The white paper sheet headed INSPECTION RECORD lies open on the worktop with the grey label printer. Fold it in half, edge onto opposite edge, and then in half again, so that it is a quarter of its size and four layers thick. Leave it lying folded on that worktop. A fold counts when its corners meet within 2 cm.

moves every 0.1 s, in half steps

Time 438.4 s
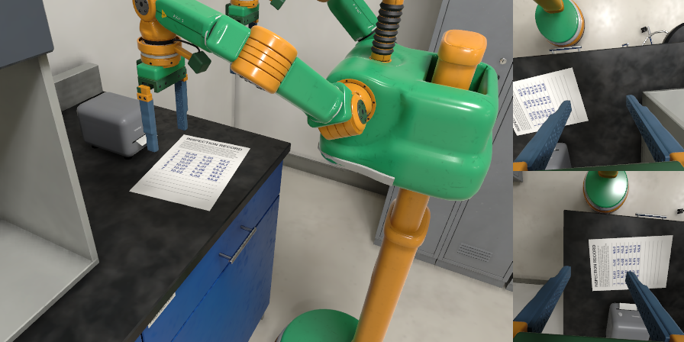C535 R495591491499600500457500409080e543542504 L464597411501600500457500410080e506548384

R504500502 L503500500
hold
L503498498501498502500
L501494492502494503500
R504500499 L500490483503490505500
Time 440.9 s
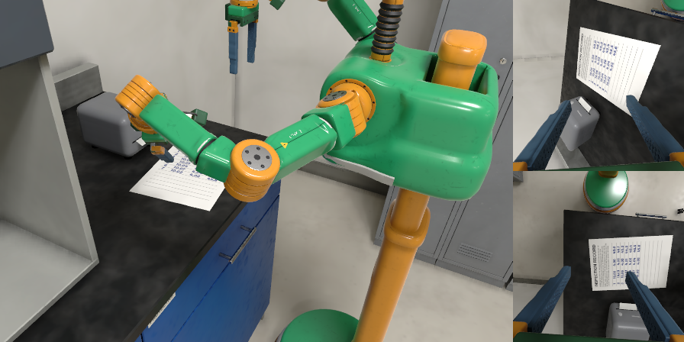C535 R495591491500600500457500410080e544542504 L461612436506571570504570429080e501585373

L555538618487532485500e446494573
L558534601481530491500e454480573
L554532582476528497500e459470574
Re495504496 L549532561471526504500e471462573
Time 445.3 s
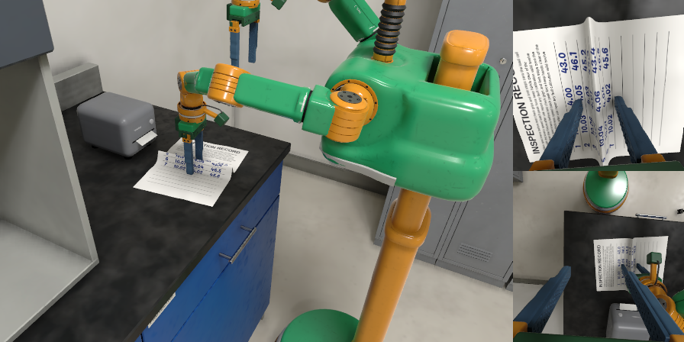C535 R495590491499600500457500409080e543543503 L465654470500600499470499404046e490577429

L503500500
L503494500
L502492499
Le502490503
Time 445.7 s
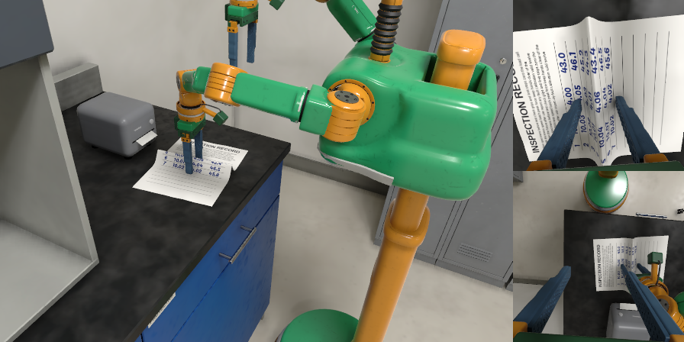C535 R495591492500600500457500410080e543542503 L465653470501600500470500404049e490576428

hold
hold
hold
hold
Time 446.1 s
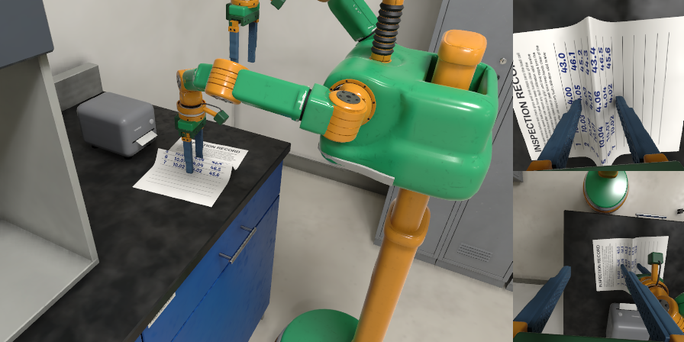C535 R495590491500600500457500409080e544542503 L465653470500600500470500404049e490575429

hold
hold
L506500498
hold
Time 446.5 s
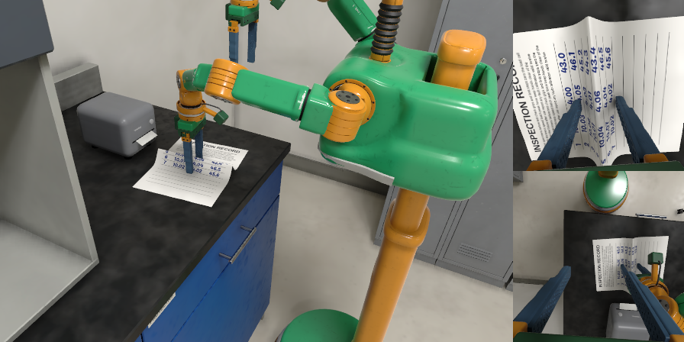C535 R495590491500600500457500409080e544542503 L465653470501600500470500404049e490575429

hold
L503490498500500500493
L503484498
L504484499
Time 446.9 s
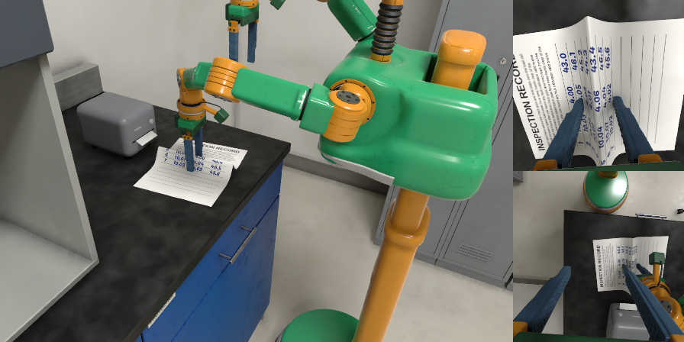C535 R495590491500600500457500409080e544542503 L466651470500600500471500404042e490574428

L504486499500500500493
L504488499
L502488499500500500493
L502488499
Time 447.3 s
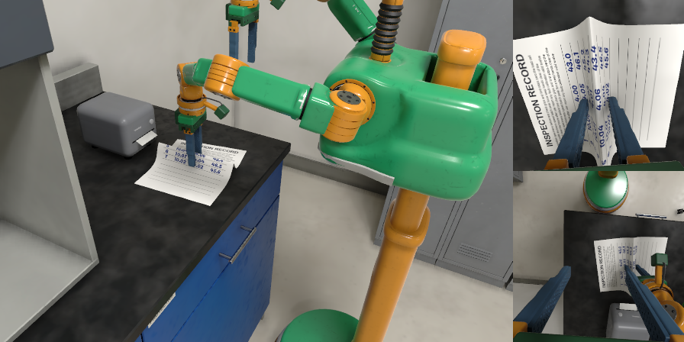C535 R495590491500600500457500409080e544542503 L466648470501600500471500404028e490572428

L502488499498500501493
L503488498
L504488499500500500493
L504486499
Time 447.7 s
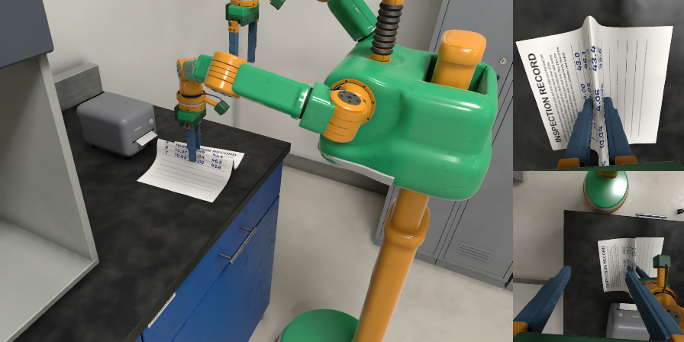C535 R495590491500600500457500409080e544542503 L466646470500600500471500404015e490571427

L503484498500500500494
L503472498
L504460499500500500497
L503446500
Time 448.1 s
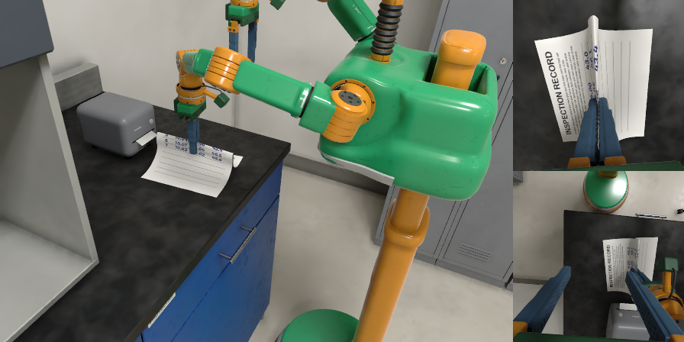C535 R495591491500600500457500409080e544542503 L466640470500600500471500404002e491568426

L503438498500500500497
L505426497500498500500
L504420495500492500500
L507438490500480500504
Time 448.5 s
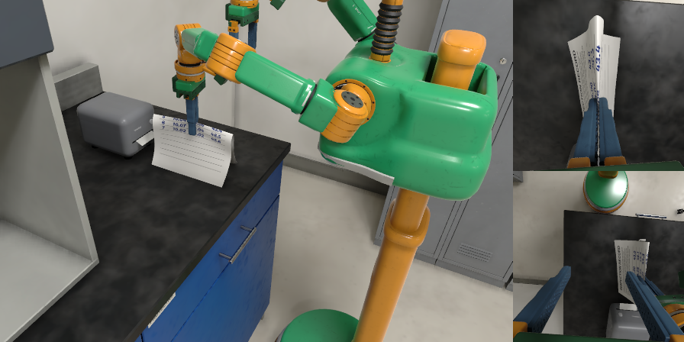C535 R495591491500600500457500409080e544542503 L466625470500600500473500404002e492562425

L510462483500468500500e507472490
L510480480500462500500
L510486480499460498500
L510490480499460498500
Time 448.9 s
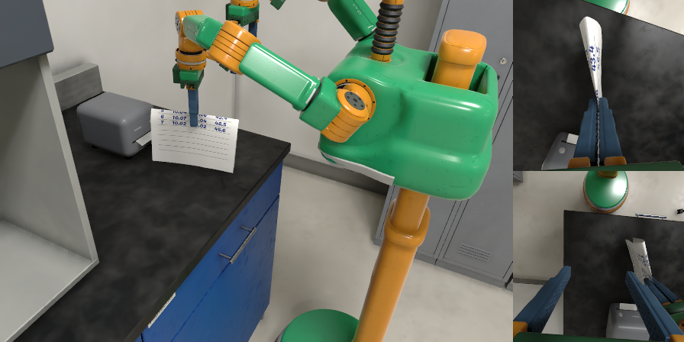C535 R495590491500600500457500410080e544542503 L467619466500600500498500400002e494557422

L509490479499460498500
L510492480500460500500
L510494480500462500500
L510494480499462498500
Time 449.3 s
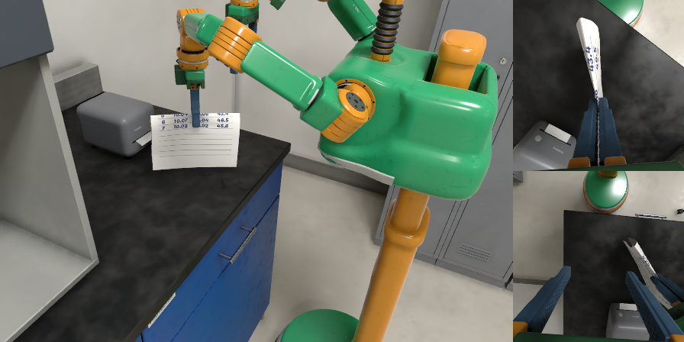C535 R495591491500600500457500409080e544542503 L468618463500600501523501403002e494554417

L510494480499460498500
L510496480500460500500
L510496480500462500500
L510496480499462498500
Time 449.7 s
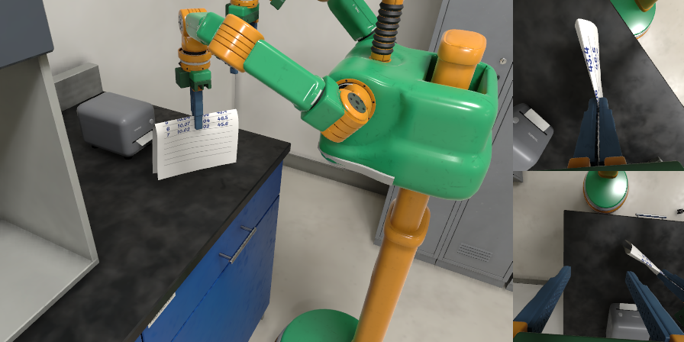C535 R495591491500600500457500409080e544542503 L470617458500600500553501415002e495552413

L509496481499460498500
L509498481500460500500e496506481
L509498481500460500500e495508479
L510498480500462500500
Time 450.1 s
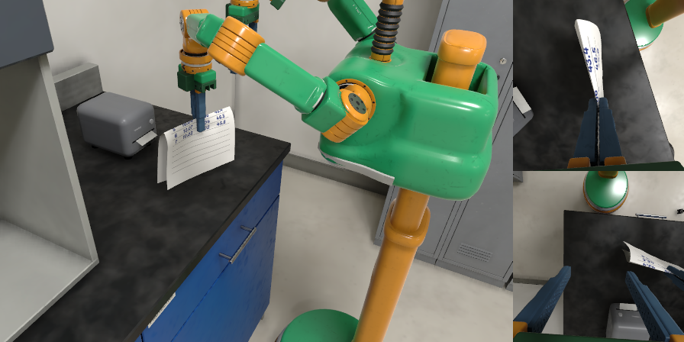C535 R495591491500600500457500409080e544542503 L472616454500600500575500434002e495552408

L510498480500462500500
L512500482500460500500
L510500483499462498500
L507500490499478498500
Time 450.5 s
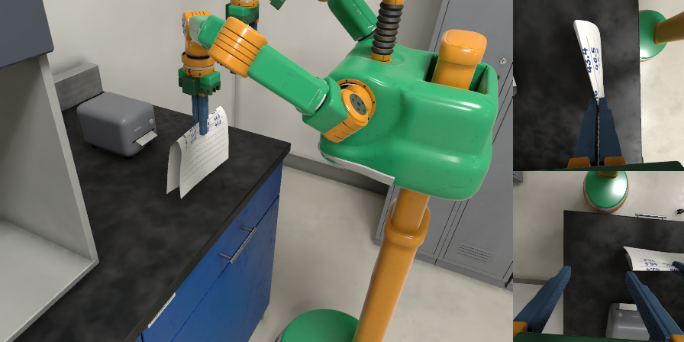C535 R495590491500600500457500409080e544542503 L473616451500600501589501454002e496551404

hold
hold
hold
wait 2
L503498500500498500500
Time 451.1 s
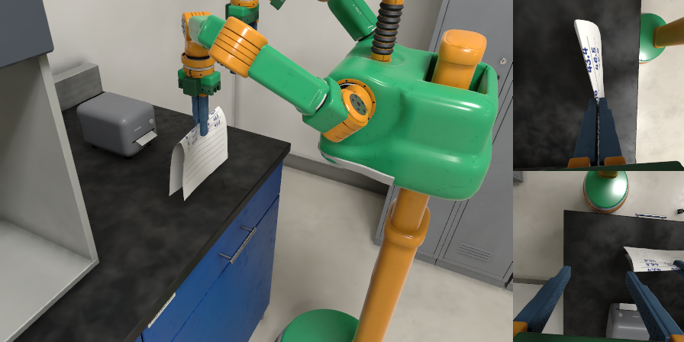C535 R495591491500600500457500409080e544542503 L473616450500600500592500460002e496551404

hold
hold
hold
R503504498498500501500
R501514487490502500500
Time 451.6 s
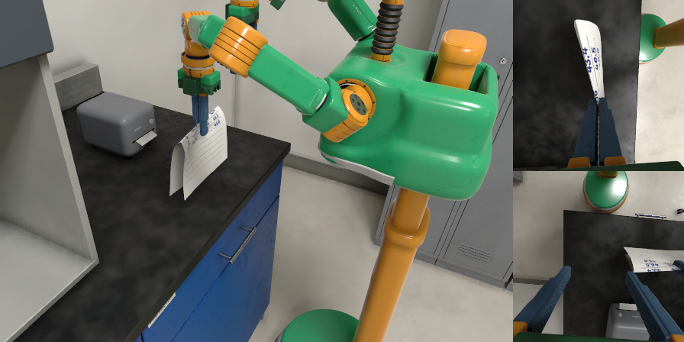C535 R495591491499600499457499410080e544542504 L473616450500600500592500461002e496551404

R496532466472508498500
R491550443452516495500e481540546
R492558420434526491500e479556564
R492548403420538484500e484572573
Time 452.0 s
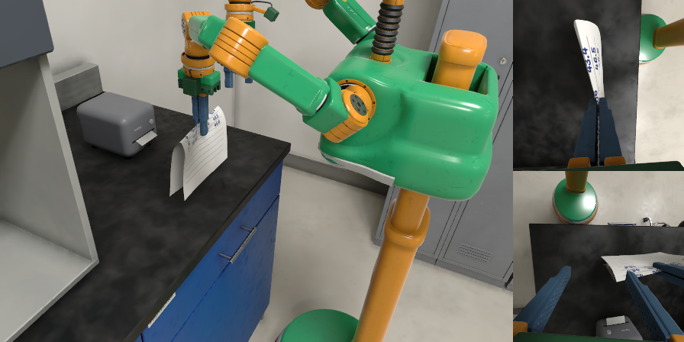C535 R493600480502595469448475419080e541549512 L473616450500600500592500461002e496551404

R490528397408552475500e492584577
R486504409402562467500e503596579
R478482432404570458500e518602576
R472470464409572452500e528600566
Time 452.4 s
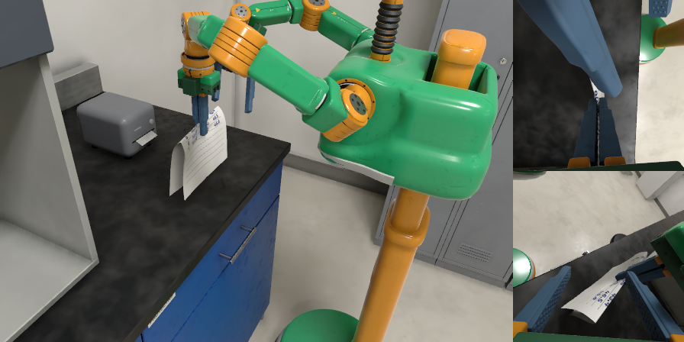C535 R489602461495556417415454474080e541567527 L473616450500600500592500461002e496551404

R465470496419568449500e537594555
R465476520431560451500e539582541 L503500500
R469486529445548458500e538564529
R478494528461536469500
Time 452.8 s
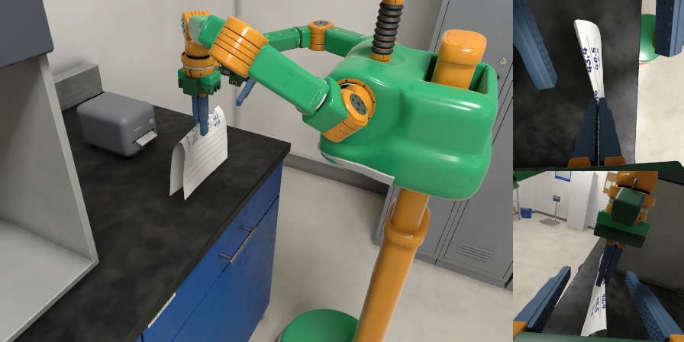C535 R483597462471519406405484526080e549583537 L473616450500600500592500461002e496551404

R488498518477520482500
R497500507491508491500
hold
R502500499500500500500
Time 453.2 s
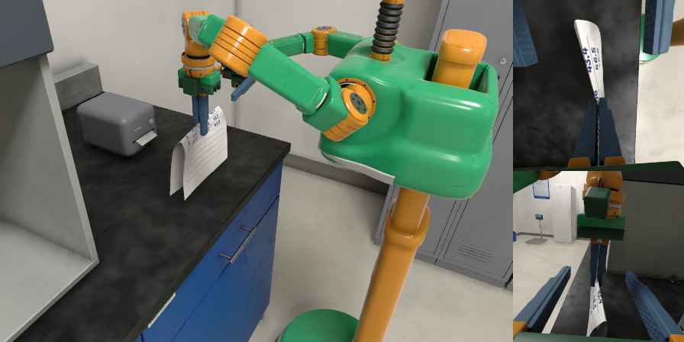C535 R480597466460510409408500540080e551586538 L473616450500600500592500461002e496551404

hold
R502502496500500500485
R496514481
R489528464
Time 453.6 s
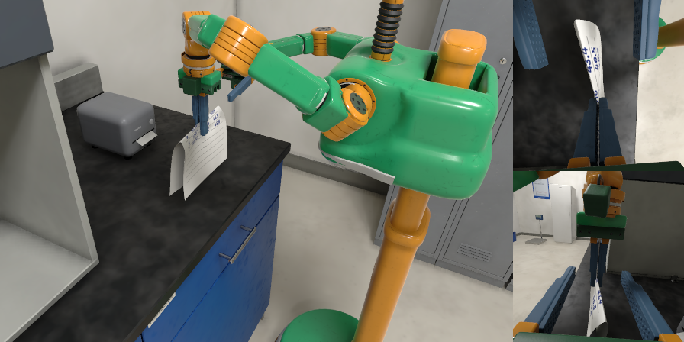C535 R479598464461510409408500540065e550587538 L473616450500600500592500461002e496551404

R484542460
R487552465
R494554477
R499550488
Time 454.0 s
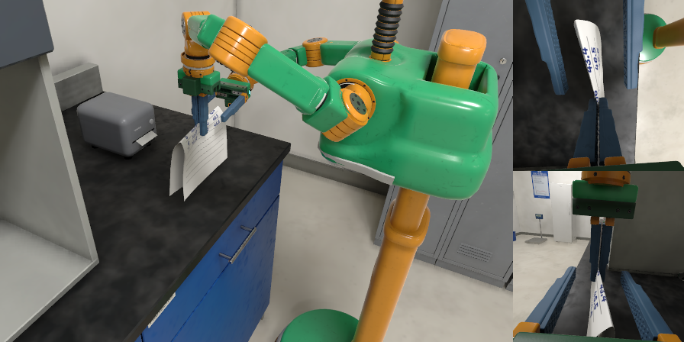C535 R476607458461510409408500539065e546594533 L473616450500600500592500461002e496551404

R502530496
R503510498
hold
hold
